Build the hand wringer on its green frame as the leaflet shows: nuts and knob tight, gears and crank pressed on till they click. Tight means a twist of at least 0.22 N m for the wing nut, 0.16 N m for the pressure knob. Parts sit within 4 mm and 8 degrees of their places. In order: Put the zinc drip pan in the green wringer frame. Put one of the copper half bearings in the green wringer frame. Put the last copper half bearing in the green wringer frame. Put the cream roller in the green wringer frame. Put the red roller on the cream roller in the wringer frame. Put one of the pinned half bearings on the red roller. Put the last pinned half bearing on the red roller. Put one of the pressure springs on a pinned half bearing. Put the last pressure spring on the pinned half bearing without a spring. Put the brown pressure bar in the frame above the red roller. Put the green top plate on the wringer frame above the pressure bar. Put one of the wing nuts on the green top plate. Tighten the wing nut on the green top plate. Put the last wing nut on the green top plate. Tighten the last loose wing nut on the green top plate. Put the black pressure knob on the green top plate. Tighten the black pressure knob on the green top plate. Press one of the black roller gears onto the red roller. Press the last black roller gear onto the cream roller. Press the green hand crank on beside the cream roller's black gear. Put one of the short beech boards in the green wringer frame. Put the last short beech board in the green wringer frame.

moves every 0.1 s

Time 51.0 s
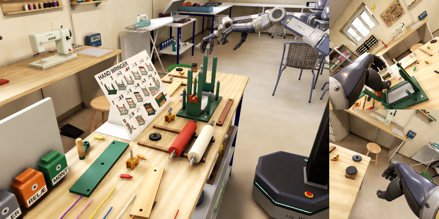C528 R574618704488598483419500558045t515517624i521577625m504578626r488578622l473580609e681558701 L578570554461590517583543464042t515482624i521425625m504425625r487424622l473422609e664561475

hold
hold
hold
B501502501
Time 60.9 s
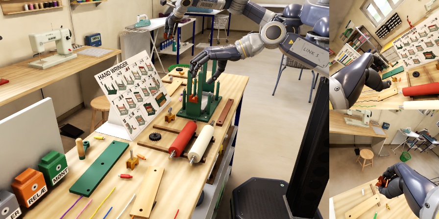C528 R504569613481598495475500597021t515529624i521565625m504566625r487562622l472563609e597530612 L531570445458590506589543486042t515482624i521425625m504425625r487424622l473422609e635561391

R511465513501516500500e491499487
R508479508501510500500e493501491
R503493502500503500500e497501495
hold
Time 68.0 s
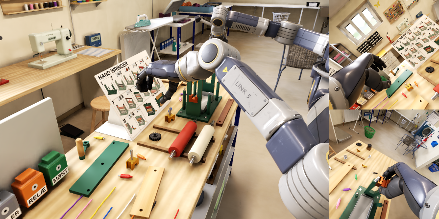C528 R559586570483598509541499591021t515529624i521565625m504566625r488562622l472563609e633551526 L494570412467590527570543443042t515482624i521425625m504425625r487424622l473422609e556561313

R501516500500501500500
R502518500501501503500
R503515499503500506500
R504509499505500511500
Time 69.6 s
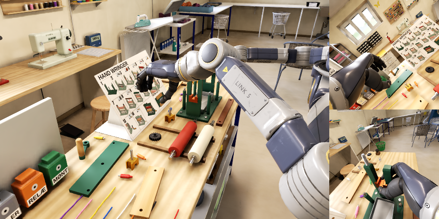C528 R560611570436571529542500591021t515529624i521565625m504565625r487562623l472563609e659579529 L494570412467590527570543443042t515482624i521425625m504425625r487424622l473422609e556561313

R501529500e499512496
R501520500
R501511500
R502504500
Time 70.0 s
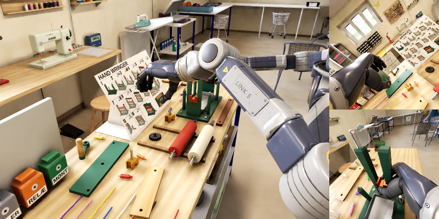C528 R560621570436571529542500591021t515529624i521565625m504565625r487562622l472563609e659583528 L494570412466590527570543443042t515482624i521425625m504425625r487424622l473422609e556561313

hold
R501499500
R501499500
Rt501510497i500495498m500497499
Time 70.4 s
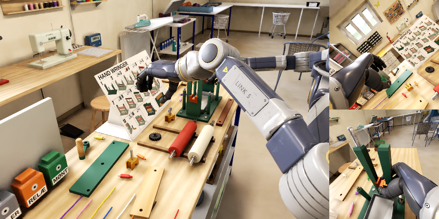C528 R560622570436571529542500591021t515529624i521565625m504565625r487562622l472563609e659584528 L494570412467590527570543443042t515482624i521425625m504425625r487424622l473422609e556561313

Rt500504500i500498500m500499500r500499500
Rt500499500i500501500m500501500r500501500l500501500
Rt500498500i500502500m500502500r500502500l500503500
Rt500497500i500504500m500504500r500504500l500504500
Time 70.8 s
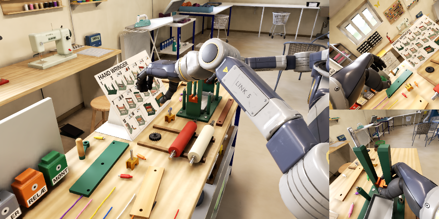C528 R560621570436571530542500591025t514526624i521567625m504567625r487564623l472565609e659584528 L494570412467590527570543443042t515482624i521425625m504425625r487424622l473422609e556561313

Rt500496500i500505500m500505500r500504500l500505500
Rt501493500i500508500m500507500r500513499l500512500
Rm500506500r501510499l500511500
hold
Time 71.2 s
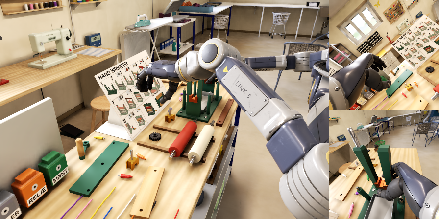C528 R560621570436571530542500591040t515520624i521575625m504574625r487576622l472576610e659584528 L494570412467590527570543443042t515482624i521425625m504425625r487424622l473422609e556561313

Rt500498500
hold
hold
R502497499
R505486498
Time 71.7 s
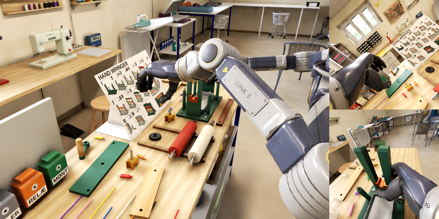C528 R560620570436571529542500591041t515519624i521575625m504575625r488576622l472578610e659583528 L494570412467590527570543443042t515482624i521425625m504425625r487424622l473422609e556561313

R509472496e507487505
R508460496e505480507
R505454497e500480506
R502450499e498477506
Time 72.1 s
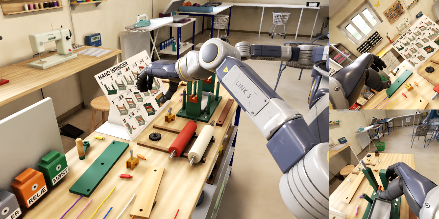C528 R563602569436571530542500591042t515519624i521575625m504575625r488576622l472578609e661576530 L494570412466590527570543443042t515482624i521425625m504425625r487424622l473422609e556561313

R501448499e496473506
R501447498e495473505
R501450494501498499500e495476503
R502464478504494497500e499482502
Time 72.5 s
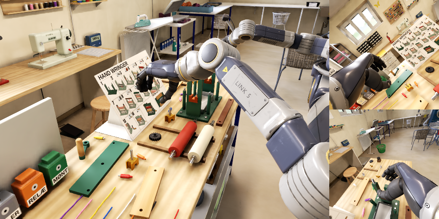C528 R563580567436572529539498592042t515519624i521575625m504575625r488576622l472578609e660565533 L494570412467590527570543443042t515482624i521425625m504425625r487424622l473422609e556561313

R503480460506490495500e505486502
R504491451506487494500
R504497449506486494500
R505500449507486493500e499495500
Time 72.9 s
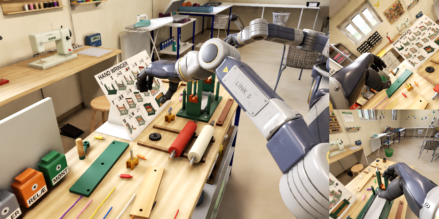C528 R564577545438575524520486597042t515519624i521575625m504575625r488576622l472578609e662561533 L494570412466590527570543443042t515482624i521425625m504425625r487424622l473422609e556561313

R505501448507486493500e496489500
R504501447507486493500e491489500
R503500447506486493500e486491500
R503500448506486493500e482491499
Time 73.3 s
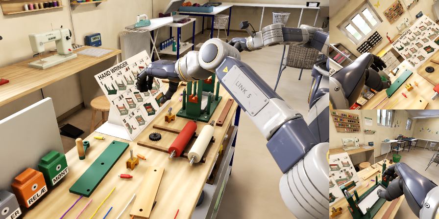C528 R566577521442579519497474597042t515519624i521575625m504575625r488576622l472578609e658556533 L494570412467590527570543443042t515482624i521425625m504425625r487424622l473422609e556561313

R503501448507486493500e476490497
R500504449507485493500e472489495
R497509450507485493500e468491494
R492514454507485493500e465494491
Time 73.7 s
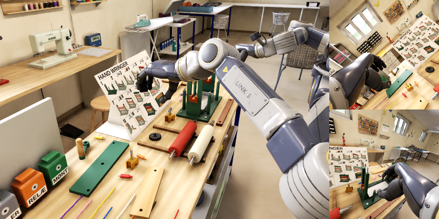C528 R565580499446583516473465590042t515519624i521575625m504575625r488576622l472578609e646552531 L494570412467590527570543443042t515482624i521425625m504425625r487424622l473422609e556561313

R488520457507485492500e463497488
R484526461507485492500e464501486
R480529465506485493500e467504485
R479531467506485493500e469505484
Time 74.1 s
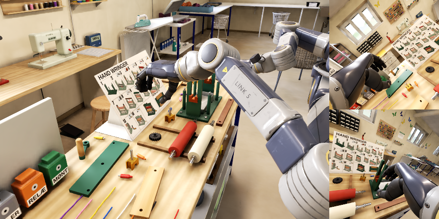C528 R557592482453587514449460577042t515519624i521575625m504575625r488576622l472578609e630551525 L494570412467590527570543443042t515482624i521425625m504425625r487424622l473422609e556561314

R479533467507485493500e469506482
R478533467507486493500e469509480
R478532467507486493500e472511481
R478532467507485493500e473510479
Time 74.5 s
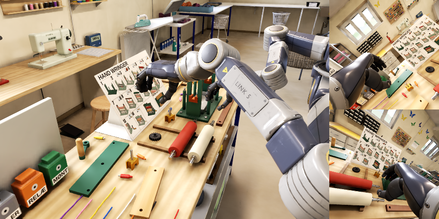C528 R547608467460590515430459558042t515519624i521575625m504575625r488576622l472578609e616555516 L494570412467590527570543443042t515482624i521425625m504425625r487424622l473422609e556561313

R478532467506485494500e476509477
R478532467506485494500e477510476
R480530470506486494500e480510477
R489518482504492496500e488505486
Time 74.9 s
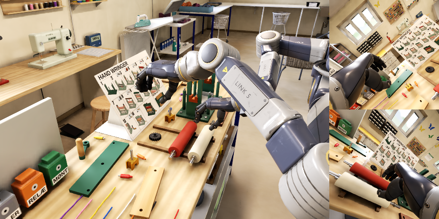C528 R537621453466593516416462538042t515519624i521575625m504575625r488576622l472578609e605559506 L494570412467590527570543443042t515482624i521425625m504425625r487424622l473422609e556561313

R498505495
R501499500
hold
hold
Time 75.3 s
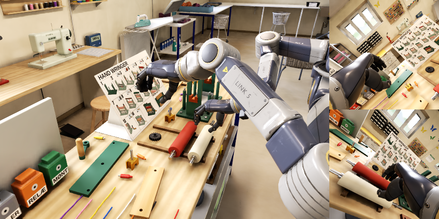C528 R537622453466593516415462537042t515519624i521575625m504575625r488576622l472578609e604560504 L494570412466590527570543443042t515482624i521425625m504425625r487424622l473422609e556561314

B500503500
B499507500
B499507500
hold
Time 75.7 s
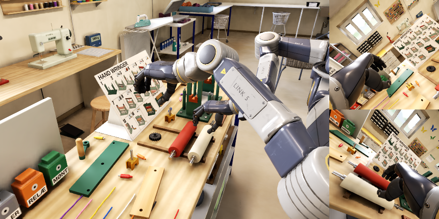C528 R536622450466593516415462538042t515519624i521575625m504575625r488576622l472578609e603560502 L493570409467590527570543443042t515482624i521425625m504425625r487424622l473422609e555561312

hold
hold
hold
hold
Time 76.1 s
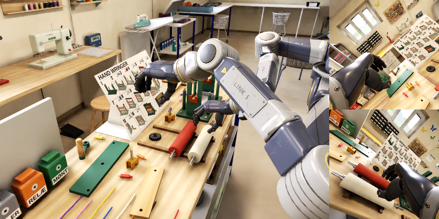C528 R536622451466593516415462538042t515519624i521575625m504575625r488576622l472578609e603560503 L493570411466590527570543443042t515482624i521425625m504425625r487424622l473422609e555561312

hold
R502512499t500495500i500504500m500504500r500504500l500505500 L501499499
R503524500t500491500i500509500m500509500r500509500l501506500
R503525501r500508500l501505500e499514497
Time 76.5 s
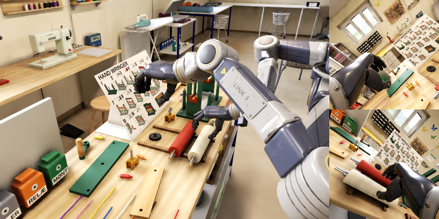C528 R536629451466593516415463538054t515513624i521581625m504581625r488582622l473583610e603563502 L493570410467590527570543443042t515482624i521425625m504425625r487424622l473422609e555561312

R502521501l500505500e499511497
R502520500e500512498
R502518500e500510498
R502514500e499507497
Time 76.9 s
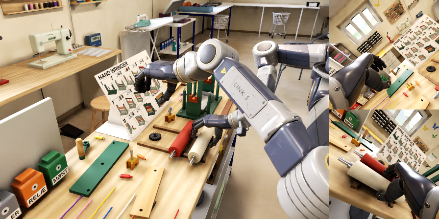C528 R537637451466593516415462537059t515510624i521584625m504584625r488585622l472587610e603568500 L493570410467590527570543443042t515482624i521425625m504425625r487424622l473422609e555561312

R501509500
R501504500499500500500
hold
hold
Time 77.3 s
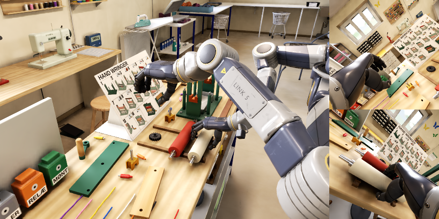C528 R536639451466593515415463538059t515510624i521584625m504584625r488585622l472587610e603570500 L493570410467590527570543443042t515482624i521425625m504425625r487424622l473422609e555561312

hold
Rt500510500i500491500m500492500r500492500l500493500
Rt500514500i500488500m500488500r500488500l500489500
Ri500488500m500488500r500488500l500490499
Rt500502500i500488500m500488500r500488500l500491499
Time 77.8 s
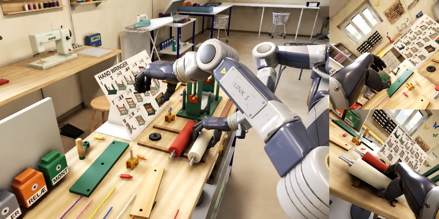C528 R536639451466593515415463538042t515517625i521574626m503575626r487575622l472575609e603570500 L493570410467590527570543443042t515482624i521425625m504425625r487424622l473422609e555561312

Rt501507499i500497500m501499500r500499499l500497500
Rt502525494i500491498m501497498r500496499l500499500
Rt504541486i499484495m501494497r500495498
Rt504542484i499480494m500491496r500495499l500497500
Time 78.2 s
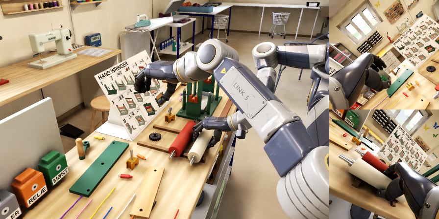C528 R536639451466593515415463537039t515520624i521574626m504575625r487575622l472574609e603570500 L493570410467590527570543443042t515482624i521425625m504425625r487424622l473422609e555561312

Rt504542484i499477493m500487496r501494499
hold
Rl501496500
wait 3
R502496500
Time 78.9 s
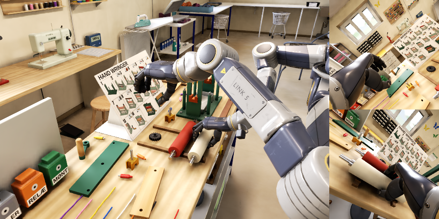C528 R536639451466593515415463537039t515520624i521574625m504574625r488575622l472573609e603570500 L493570410467590527570543443042t515482624i521425625m504425625r487424622l473422609e555561312

R502489500
R502479500
R502470500e500484503
R502464500e500480503
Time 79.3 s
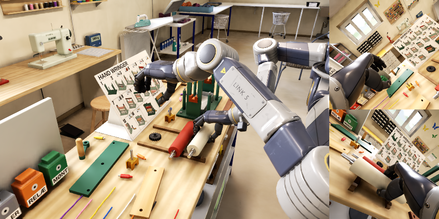C528 R537630451466593515415463538039t517520624i520574625m504573625r488573622l472572609e603566502 L493570410467590527570543443042t515482624i521425625m504425625r487424622l473422609e555561312

R502463500e501478504
R502472500
R501486500
Rt501542484r500495499l501498500
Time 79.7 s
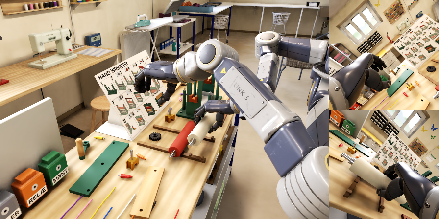C528 R537622451466593515415463538038t517520624i520574625m504573625r488573622l472571609e603559503 L493570410467590527570543443042t515482624i521425625m504425625r487424622l473422609e555561312

hold
hold
R504479515
R506461530e524474526
R506454536t500542483m501489497l500498500e529468527
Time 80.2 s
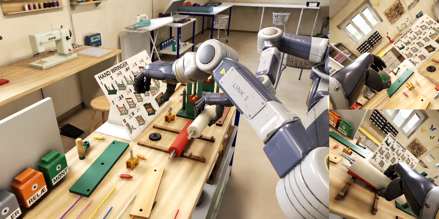C528 R537614457466593515415463538038t517520624i520573625m504573625r487573622l473571609e608554509 L493570410467590527570543443042t515482624i521425625m504425625r487424622l473422609e555561312

R507456535e532470525 L503499501
R506455535e534470521
R506456534e536471518
R506456533e537475516
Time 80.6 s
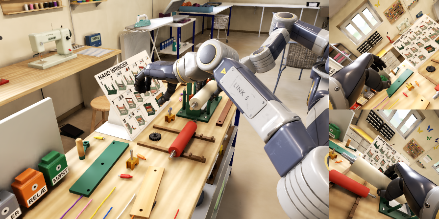C528 R539595473466593515415463538038t516520624i520573625m504573625r487573622l472571609e624541519 L493570410467590527570543443042t515482624i521425625m504425625r487424622l473422609e555561312

R506456534e538476513
R506456535t499542484e537482511
R506457536e534497512
R506462539e531510513
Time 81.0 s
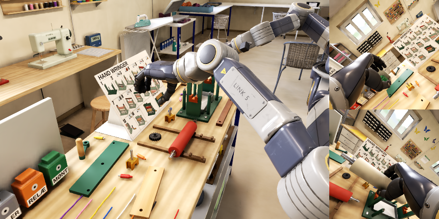C528 R541577489466593515415463538038t515520624i520573625m504573625r487573622l472571609e640534524 L493570410467590527570543443042t515482624i521425625m504425625r487424622l473422609e555561312

R506468543500499500500e530514512
R507475548e530514510
R508482551501499501500e526522509
R508490552501498501500
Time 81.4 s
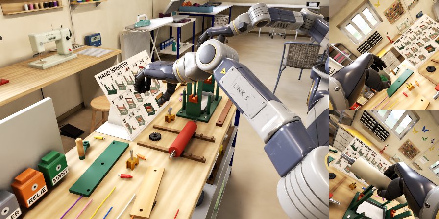C528 R543566510466593515415463536038t515520624i520573625m504573625r487573622l472572609e653542529 L493570410467590527570543443042t515482624i521425625m504425625r487424622l473422609e555561312

R508495553501498500500
R508498553501498500500
R508501551e516513502
R507511545500498500500e512513501
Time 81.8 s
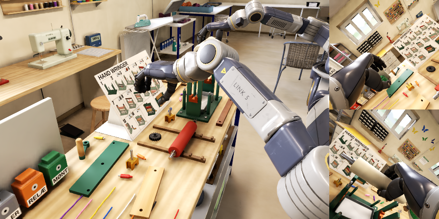C528 R546567534466593515414463534039t515519624i520573625m504573625r487573622l472572609e662549531 L493570410467590527570543443042t515482624i521425625m504425625r487424622l473422609e555561312

R506521535e509517501
R504527519e506519501
R502527505501500501500e503518500 Le499498501
R501520497e501513500
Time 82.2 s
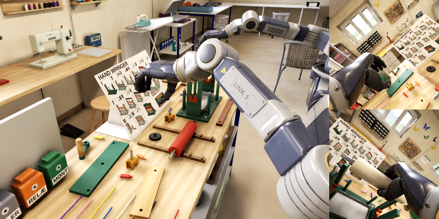C528 R547579544465593514413463532039t515519624i520573625m504573625r487573622l472572609e665557531 L493570411467590527570543443042t515482624i521425625m504425625r487424622l473422609e555561312

R501510496e500506500
R502502498
hold
hold
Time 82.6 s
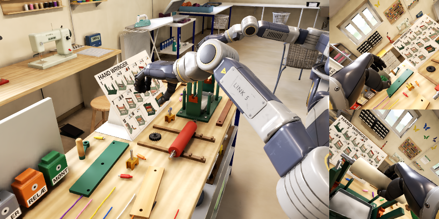C528 R547582544465593515413462532039t515519624i520573625m504573625r487573622l472572609e665559531 L493570410467590527570543443042t515482624i521425625m504425625r487424622l473422609e555561312

hold
R502513499
R501529499
R501536499499501500500e501521498
